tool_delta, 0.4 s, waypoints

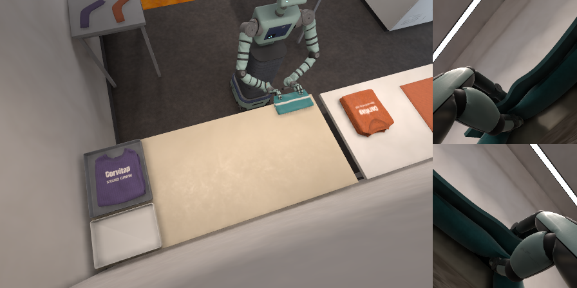R 544 1418 902, 30 9 -95, 3 -100 -8, 11, tips 13 29 103, 18 54 105, 3 53 104. L 719 1417 956, 29 8 -95, -2 100 8, 7, tips 13 -25 105, 20 -44 106, 4 -45 106. Base. Camera 1430, 2 94 34, 100 -3 0

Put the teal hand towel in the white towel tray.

R500507501505500500489t500510496i500492497m500498499 L500493501495500500493t501478492i497514494m500507496
